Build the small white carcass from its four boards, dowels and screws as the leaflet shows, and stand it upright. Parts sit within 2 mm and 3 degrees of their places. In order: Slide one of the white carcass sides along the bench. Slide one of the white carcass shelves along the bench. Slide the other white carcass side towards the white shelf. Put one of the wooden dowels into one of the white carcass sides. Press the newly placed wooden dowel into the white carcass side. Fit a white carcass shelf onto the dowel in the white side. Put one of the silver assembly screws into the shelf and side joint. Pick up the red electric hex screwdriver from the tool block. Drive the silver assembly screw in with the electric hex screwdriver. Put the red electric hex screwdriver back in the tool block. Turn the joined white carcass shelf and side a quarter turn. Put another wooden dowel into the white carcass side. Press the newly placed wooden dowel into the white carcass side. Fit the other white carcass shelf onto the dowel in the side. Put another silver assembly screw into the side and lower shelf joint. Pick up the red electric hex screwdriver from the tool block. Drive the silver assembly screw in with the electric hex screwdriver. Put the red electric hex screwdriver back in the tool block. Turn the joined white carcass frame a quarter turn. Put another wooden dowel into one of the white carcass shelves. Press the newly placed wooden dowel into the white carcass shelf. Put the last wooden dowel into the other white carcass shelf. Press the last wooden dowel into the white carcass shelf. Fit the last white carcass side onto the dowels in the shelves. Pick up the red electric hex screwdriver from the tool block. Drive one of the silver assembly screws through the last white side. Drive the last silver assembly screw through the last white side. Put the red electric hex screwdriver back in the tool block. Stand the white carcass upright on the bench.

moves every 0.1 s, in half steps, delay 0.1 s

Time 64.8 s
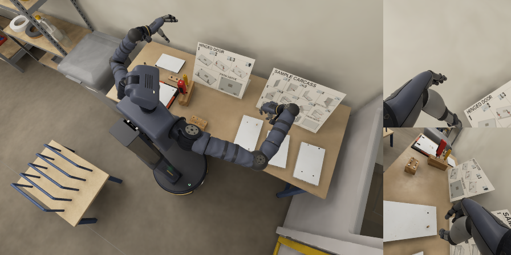C566 R575773384499600500440500580015t515526625i515568626m507543574r490540566l478539560e546727305 L444697492562574526452562438096t515512623i521394624m504394625r487393622l472396602e345734476

L502498500
R500498500
hold
B500500497
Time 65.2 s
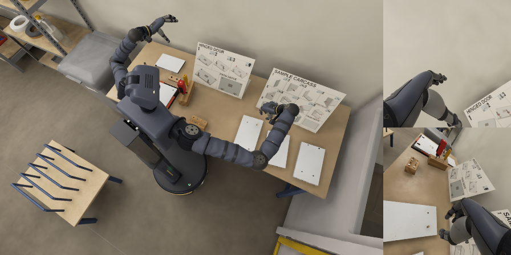C566 R575773384499600500440500580015t515526625i515568626m507543574r490540566l478539560e546727305 L444698492562574526452562438096t515512623i521394624m504394625r487393622l472396602e345734476

B500500490
B500500482
B500500475
R501500496 B500500468
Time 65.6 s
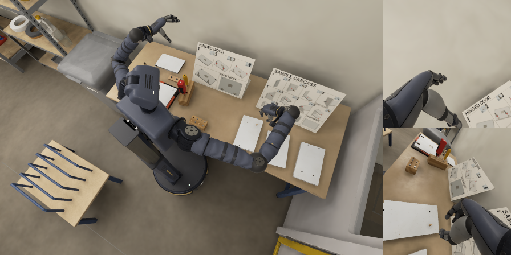C566 R576773380500600500442500581015t515526625i515568626m507543574r490540566l478539560e544727301 L448698491563574524450562440096t515512623i521394624m504394625r487393622l472396602e349734478

B500500461
L500500498 B500500455
L502500498 B500500449
R500500498 B500500443
